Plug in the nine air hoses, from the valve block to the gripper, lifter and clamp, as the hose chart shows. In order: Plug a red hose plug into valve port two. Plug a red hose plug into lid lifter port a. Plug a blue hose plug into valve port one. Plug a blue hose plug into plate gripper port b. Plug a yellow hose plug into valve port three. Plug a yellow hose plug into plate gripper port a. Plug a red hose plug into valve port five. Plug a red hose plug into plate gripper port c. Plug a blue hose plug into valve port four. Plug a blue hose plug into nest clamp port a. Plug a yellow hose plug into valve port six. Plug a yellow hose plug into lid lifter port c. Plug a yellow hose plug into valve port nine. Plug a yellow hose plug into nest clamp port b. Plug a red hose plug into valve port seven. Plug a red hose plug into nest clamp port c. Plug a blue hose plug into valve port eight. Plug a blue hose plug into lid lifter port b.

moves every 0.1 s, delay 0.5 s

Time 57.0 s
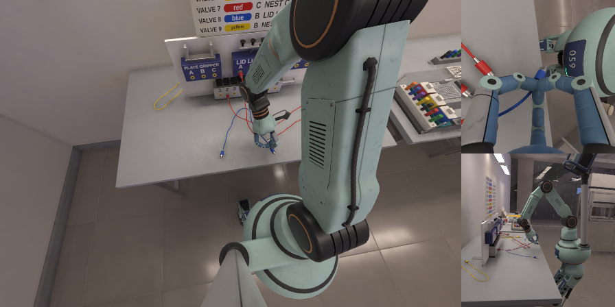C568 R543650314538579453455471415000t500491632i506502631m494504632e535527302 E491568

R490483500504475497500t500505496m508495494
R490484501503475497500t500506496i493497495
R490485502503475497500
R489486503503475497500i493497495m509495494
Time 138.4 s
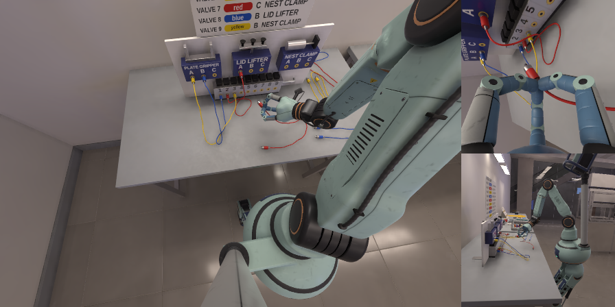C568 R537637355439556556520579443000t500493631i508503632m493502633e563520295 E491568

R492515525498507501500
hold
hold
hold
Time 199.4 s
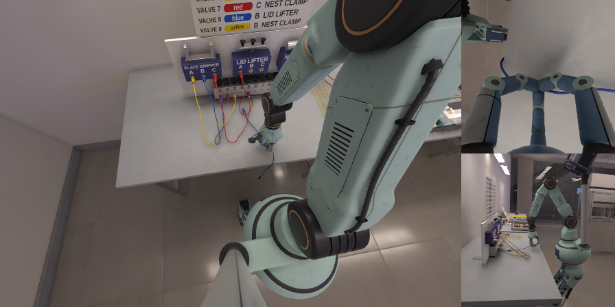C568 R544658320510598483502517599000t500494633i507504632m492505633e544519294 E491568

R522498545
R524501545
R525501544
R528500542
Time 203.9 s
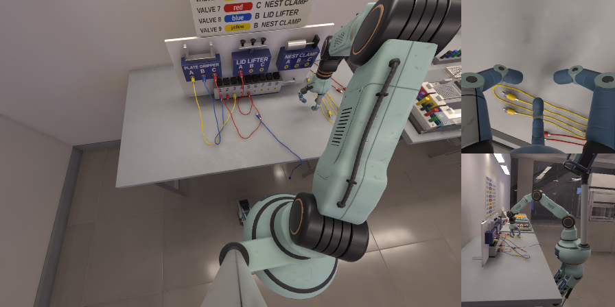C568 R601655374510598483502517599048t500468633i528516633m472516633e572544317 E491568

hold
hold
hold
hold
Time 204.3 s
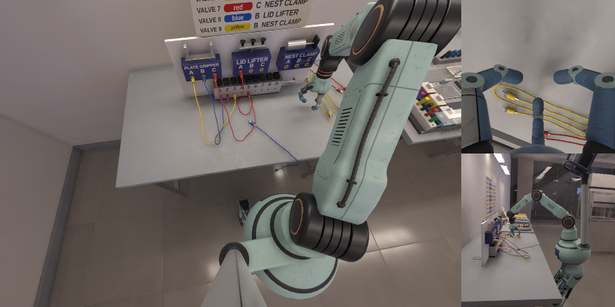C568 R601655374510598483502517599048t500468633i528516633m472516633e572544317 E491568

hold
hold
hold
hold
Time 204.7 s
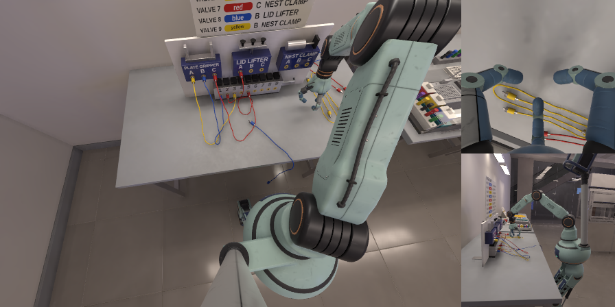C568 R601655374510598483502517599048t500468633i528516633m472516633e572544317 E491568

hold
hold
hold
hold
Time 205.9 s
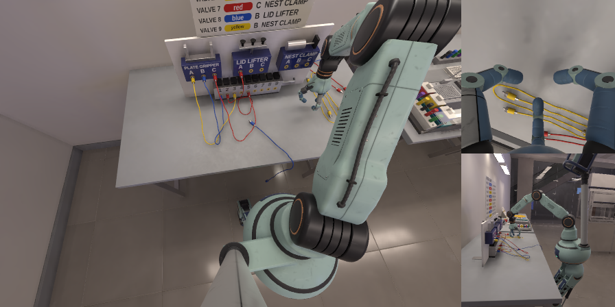C568 R601655374510598483502517599048t500468633i528516633m472516633e572544317 E491568

hold
hold
hold
hold
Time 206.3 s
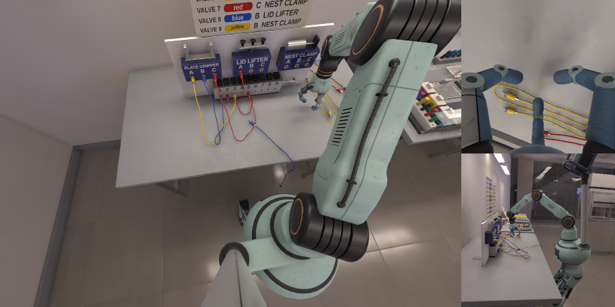C568 R601655374510598483502517599048t500468633i528516633m472516633e572544317 E491568

hold
hold
hold
hold
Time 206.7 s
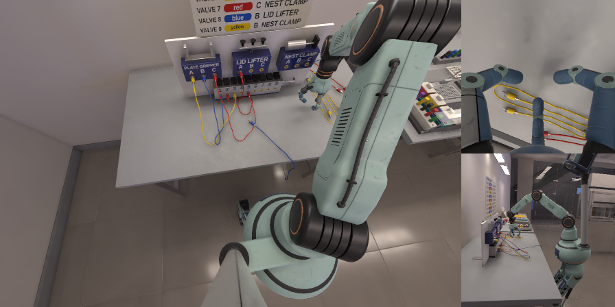C568 R601655374510598483502517599048t500468633i528516633m472516633e572544317 E491568

hold
hold
hold
hold
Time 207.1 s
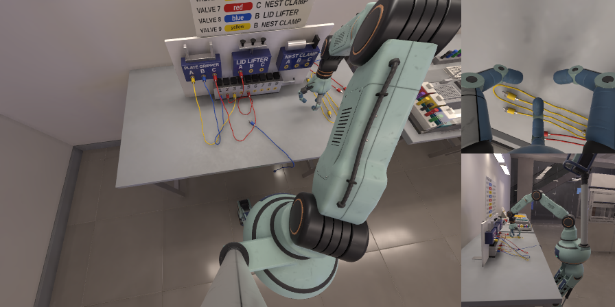C568 R601655374510598483502517599048t500468633i528516633m472516633e572544317 E491568

hold
hold
hold
hold
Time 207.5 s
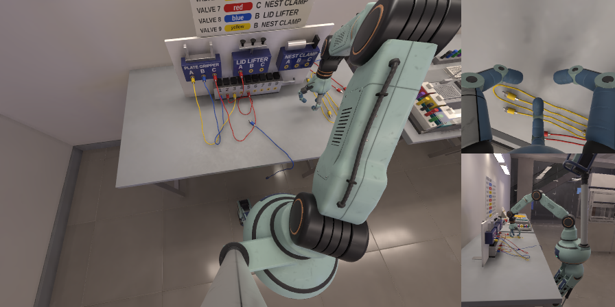C568 R601655374510598483502517599048t500468633i528516633m472516633e572544317 E491568

hold
hold
hold
hold
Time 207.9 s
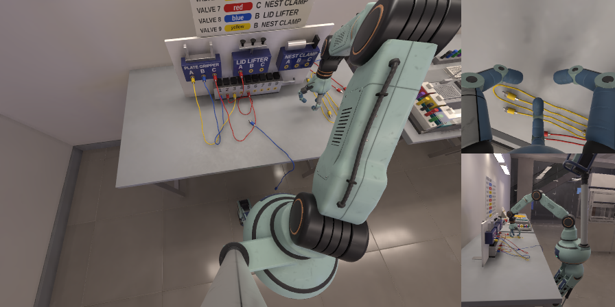C568 R601655374510598483502517599048t500468633i528516633m472516633e572544317 E491568

hold
hold
hold
hold
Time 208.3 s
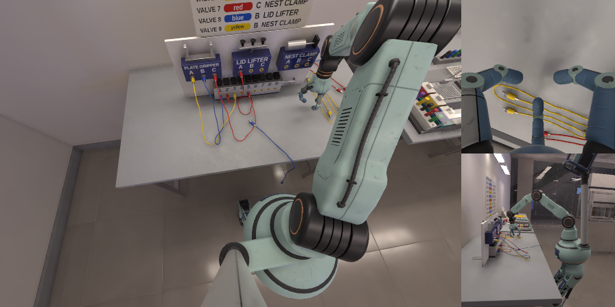C568 R601655374510598483502517599048t500468633i528516633m472516633e572544317 E491568

hold
hold
hold
hold
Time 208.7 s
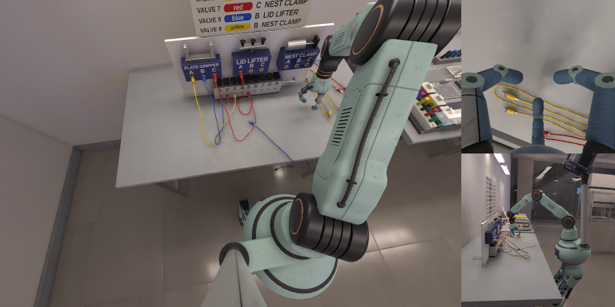C568 R601655374510598483502517599048t500468633i528516633m472516633e572544317 E491568

hold
hold
hold
hold
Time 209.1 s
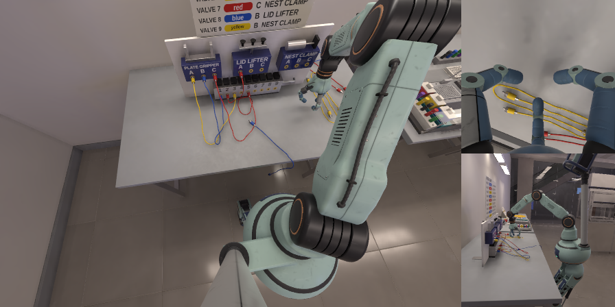C568 R601655374510598483502517599048t500468633i528516633m472516633e572544317 E491568

hold
hold
hold
hold
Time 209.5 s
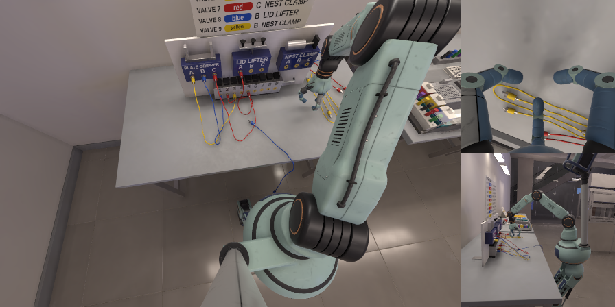C568 R601655374510598483502517599048t500468633i528516633m472516633e572544317 E491568

hold
hold
hold
hold
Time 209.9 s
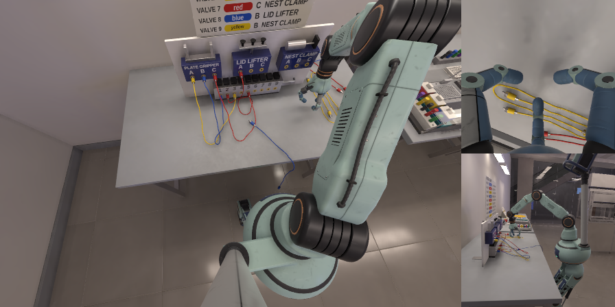C568 R601655374510598483502517599048t500468633i528516633m472516633e572544317 E491568

hold
hold
hold
hold
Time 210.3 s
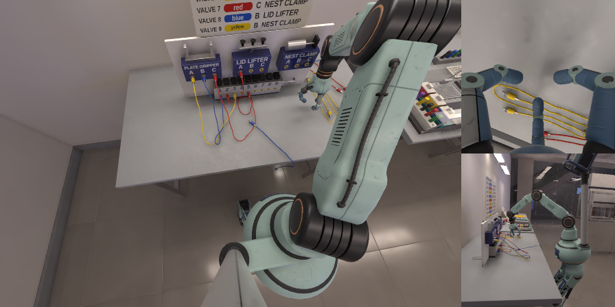C568 R601655374510598483502517599048t500468633i528516633m472516633e572544317 E491568

hold
hold
hold
hold
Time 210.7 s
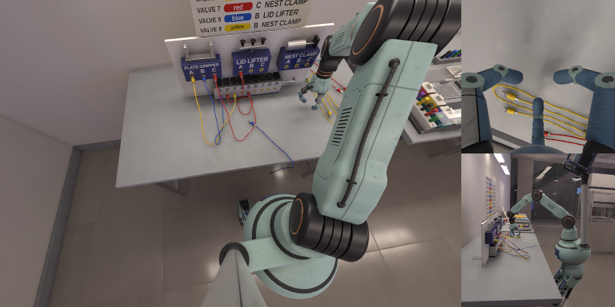C568 R601655374510598483502517599048t500468633i528516633m472516633e572544317 E491568

hold
hold
hold
hold
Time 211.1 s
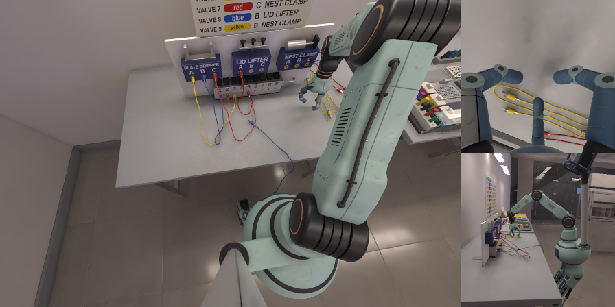C568 R601655374510598483502517599048t500468633i528516633m472516633e572544317 E491568

hold
hold
hold
hold
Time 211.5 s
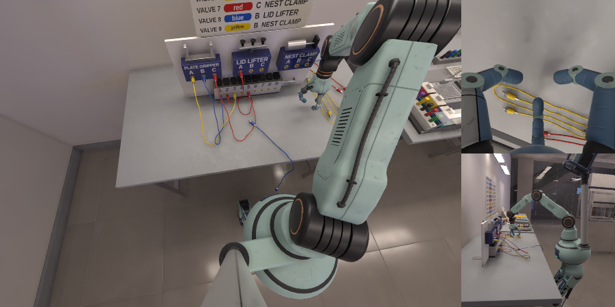C568 R601655374510598483502517599048t500468633i528516633m472516633e572544317 E491568

R494497492500499500500t500503500i497498500m503498500
R487494483499499500500t500504500i496497500m505497500
R480492475498499500500i496498500
R476492468498498500500t500503500i496498500m504498500
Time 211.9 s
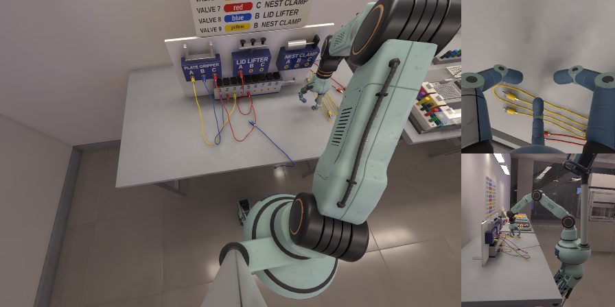C568 R601655374510598483502517599048t500468633i528516633m472516633e572544317 E491568

R471493461498497500500t500506500i496498500m504498500
R466493455498497500500t500503499i498499499m502499499
R464493452499496500500t500504498i496498497m505497497
R464493452499495500500t500499499i499499499m501499499
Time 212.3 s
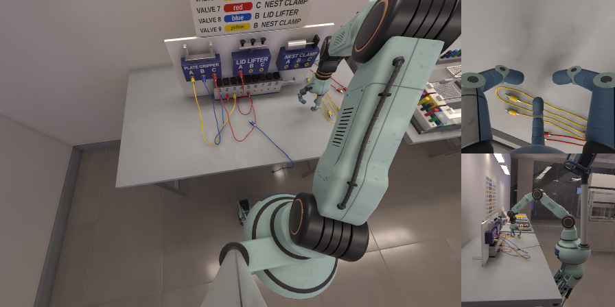C568 R598654370510598483501517599044t500470633i526515633m474515633e570540315 E491568

R464493452499495501500t500501499i497498499m503498499
R465494453500494501500t500500501i500500502m499500502
R469496457500494501500t500501500i499500500m501499500
R473499462500494501500t500499501i501501501m499501501
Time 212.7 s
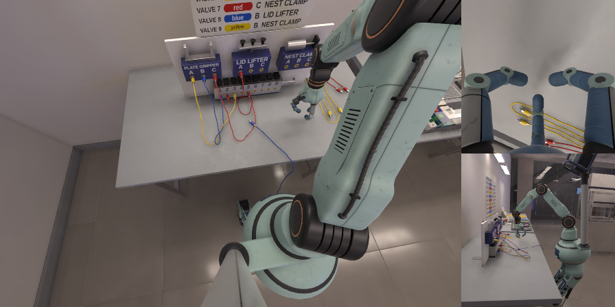C568 R586650354511598481497519598033t500476633i522512632m479512633e563529305 E491568

R479506470500495501500t500500501
R484512478500496501500
R490513487500497501500i500500501
R494511492t500501500
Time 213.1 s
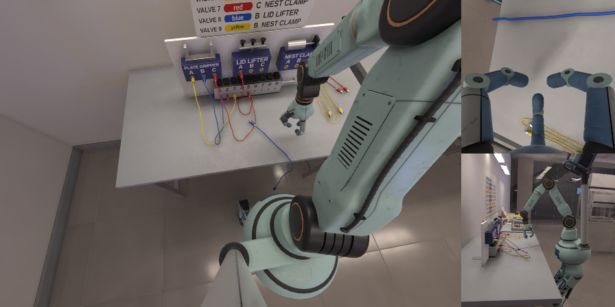C568 R570648333513598483489519598029t500476631i519511631m481511631e555517292 E491568

R498506496500500501500
hold
R500500500
hold
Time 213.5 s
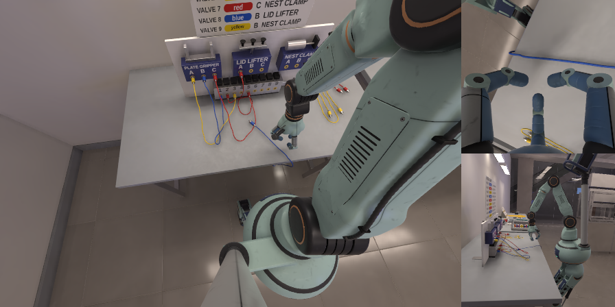C568 R560650319514598485481518597030t500476633i520512632m480511632e551514285 E491568

hold
hold
hold
hold
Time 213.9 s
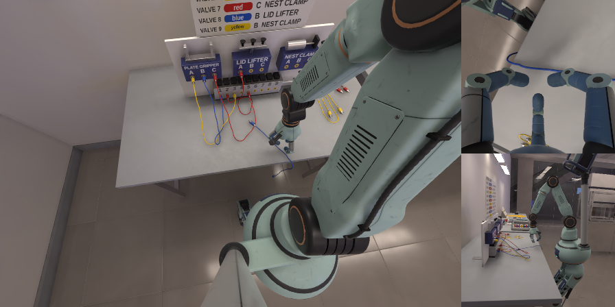C568 R559653317513598485480517596030t500477633i520512633m480512632e550514287 E491568

hold
hold
hold
hold
